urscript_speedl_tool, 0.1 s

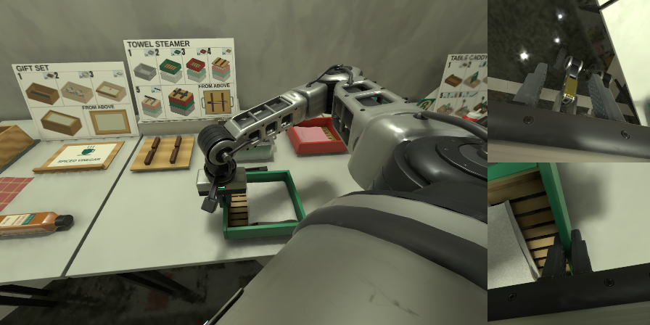R -52 406 237, -1 100 0, -100 -1 -8, 9. L -390 222 -29, 0 100 0, 60 0 80, 55. Base. Head -40 46. Camera 454, 0 72 70, 100 0 0

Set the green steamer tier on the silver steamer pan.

speedl(in_tool([0.001, -0.003, -0.096, 0.00, 0.00, 0.00]), a=5) # right
rq_move(255) # right
speedl(in_tool([0.000, 0.000, 0.000, 0.00, 0.00, 0.00]), a=5) # left
rq_move(127) # left
set_base([0.000, 0.000, 0.00])
set_head([0.00, 0.00])
